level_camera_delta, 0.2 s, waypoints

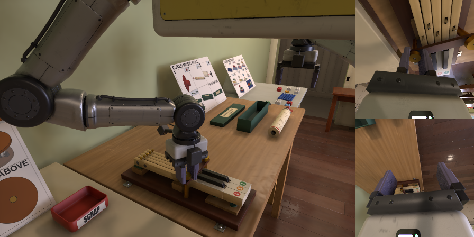R 397 184 778, 0 100 0, 84 0 -54, 94. L 17 364 511, -1 100 0, 88 1 47, 24. Camera 455, -1 37 93, 100 1 0

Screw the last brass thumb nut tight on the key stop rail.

R501500500 L501500501500555500498
